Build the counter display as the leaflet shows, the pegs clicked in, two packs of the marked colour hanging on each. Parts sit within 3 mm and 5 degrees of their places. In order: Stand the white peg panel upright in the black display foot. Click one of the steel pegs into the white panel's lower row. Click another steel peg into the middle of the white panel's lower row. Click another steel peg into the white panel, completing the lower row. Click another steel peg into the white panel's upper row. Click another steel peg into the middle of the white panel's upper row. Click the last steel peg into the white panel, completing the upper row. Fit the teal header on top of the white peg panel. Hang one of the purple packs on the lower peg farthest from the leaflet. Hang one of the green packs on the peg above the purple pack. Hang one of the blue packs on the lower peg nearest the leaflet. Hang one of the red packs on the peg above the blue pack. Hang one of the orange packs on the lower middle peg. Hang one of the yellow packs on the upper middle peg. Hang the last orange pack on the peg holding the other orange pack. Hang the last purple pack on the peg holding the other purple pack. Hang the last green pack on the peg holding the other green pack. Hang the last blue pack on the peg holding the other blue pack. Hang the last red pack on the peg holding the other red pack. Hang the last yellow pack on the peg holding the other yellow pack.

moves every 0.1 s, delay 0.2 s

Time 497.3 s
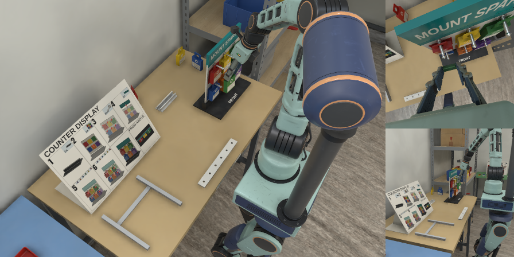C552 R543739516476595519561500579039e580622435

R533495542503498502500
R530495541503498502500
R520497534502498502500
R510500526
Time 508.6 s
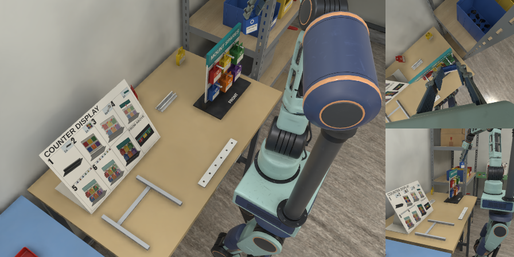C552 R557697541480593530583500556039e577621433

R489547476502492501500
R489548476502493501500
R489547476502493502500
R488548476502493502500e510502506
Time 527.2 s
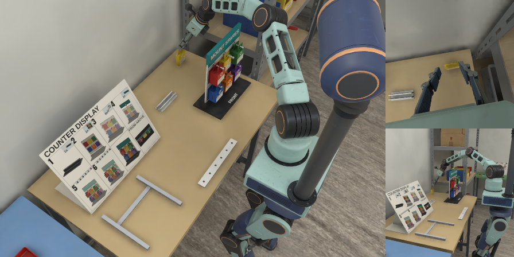C552 R490765591457588523546500589056e564675505

R496519504
R497515503500501500500
R497513502
R498508501
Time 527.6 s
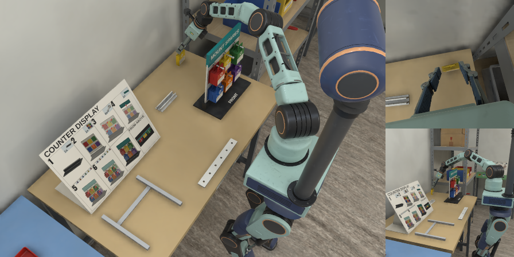C552 R488773593458588523547499588056e561683507

hold
hold
R500500500500500500478
R500500500
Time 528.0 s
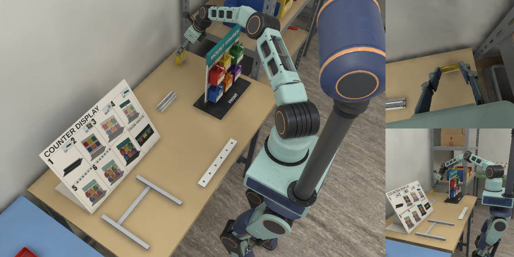C552 R487776593458588524548499588056e561684507

hold
hold
hold
hold
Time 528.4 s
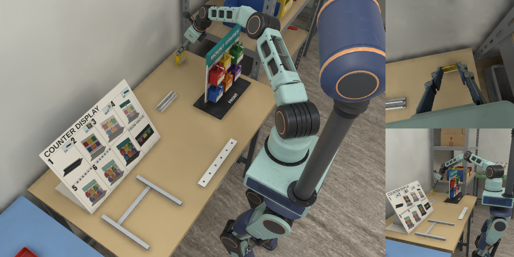C552 R487776593458588524548499588039e561684507

R500500500500500500492
hold
hold
hold
hold
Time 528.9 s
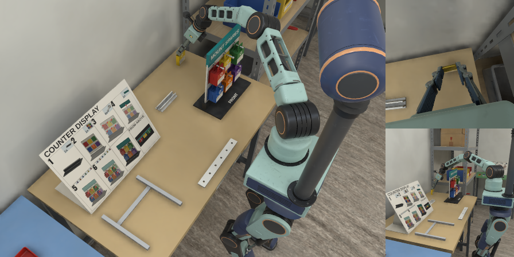C552 R487776593458588524548499588039e561684507

R502484498
R505467497500500499500
R510453494499501498500
R513451491498501498500e511467489
R516448491498500498500e513468488
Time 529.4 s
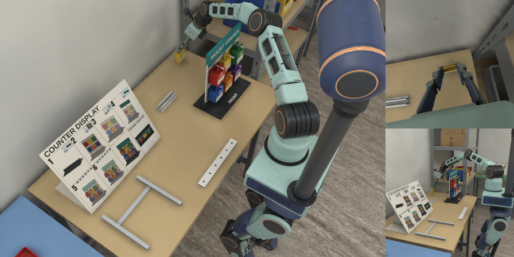C552 R489767592459588524548499588039e562675505

R517447490498500497500e510470487
R517447490498500497500e507471486
R516448490498500497500e505474486
R516447490498500497500
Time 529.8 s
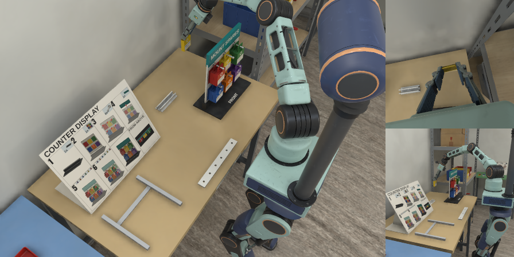C552 R495747589462589523549499587039e567664500

R516446490497501497500
R516447490498501497500
R517448490498500497500
R519449488498500497500
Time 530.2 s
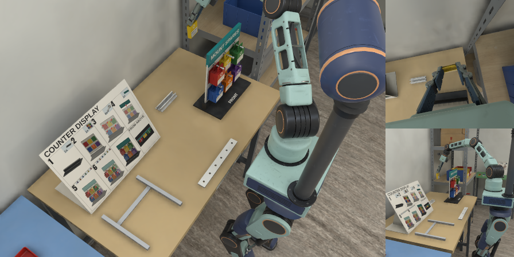C552 R503721584466592521550499587039e569651492

R520450485498501498500
R521452482498501498500
R523454480
R526456477499500498500
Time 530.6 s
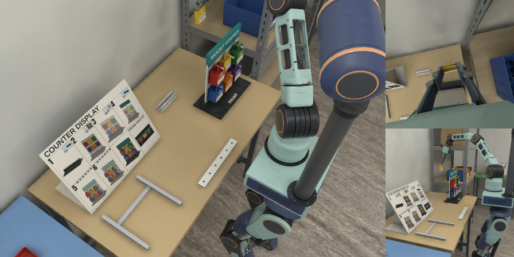C552 R510702579469593519551499586039e570645487

R528459473499501499500
R529464470499501499500
R530467467
R533473464499501500500
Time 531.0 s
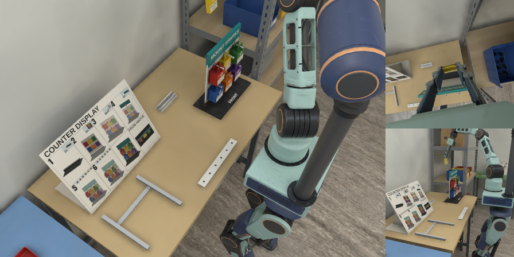C552 R522680567471594519552499585039e577633473

R534482462
R534498461500501501500
R531515462500501501500
R525532467500501502500
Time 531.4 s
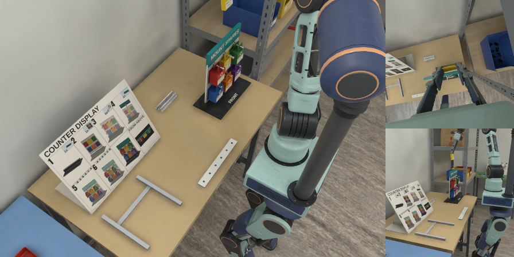C552 R536671551471594519553499585039e583622453

R518544474501501502500
R513550481501501502500
R510552484501501502500
R509553485501501502500
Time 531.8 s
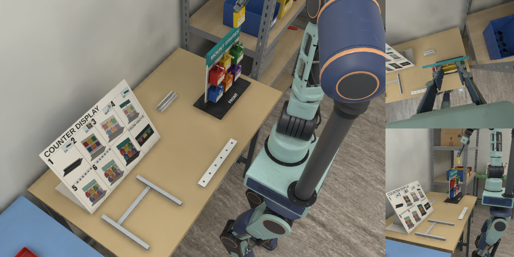C552 R546686538468592522554499584039e581618436

R508552486502501502500
R508552486502501502500
R508553485502500503500
R507552486502500503500
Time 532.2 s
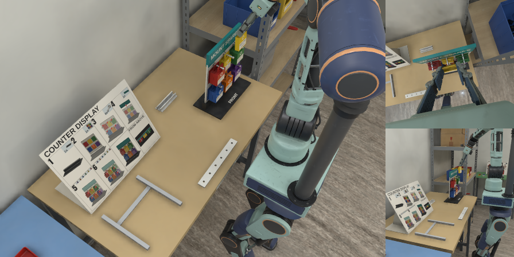C552 R550709532465590524555499583039e580617433

R505550488501501502500
R501539493501501501500
R497527498e511503515
R497513500
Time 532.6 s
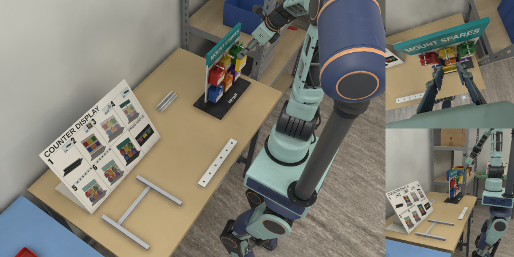C552 R552731527461588527556500583039e583618438

R499504500
hold
hold
hold
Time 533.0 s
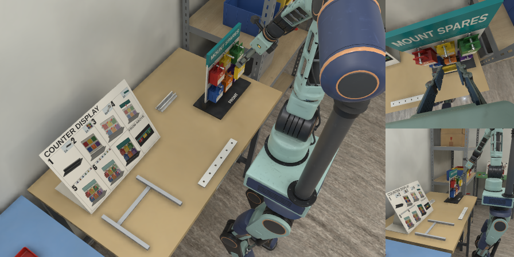C552 R551737527461588527556499583039e585619441

hold
hold
R491499507
R483498513
R481498514
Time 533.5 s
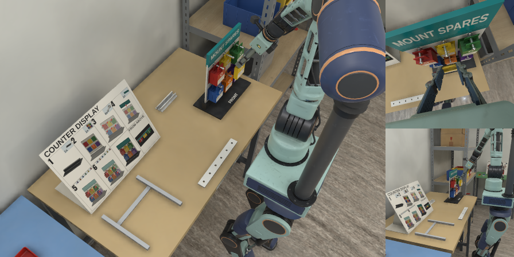C552 R550736527461588527556499583039e585619442

R485499511
R488500508
R490501507
R494502503
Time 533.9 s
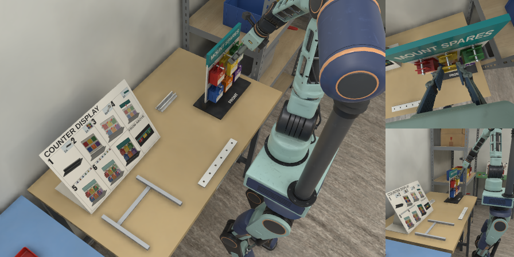C552 R543736533461588527556499583039e585620447

R498501501
hold
hold
R500500500500500500514
R500500500500500500513
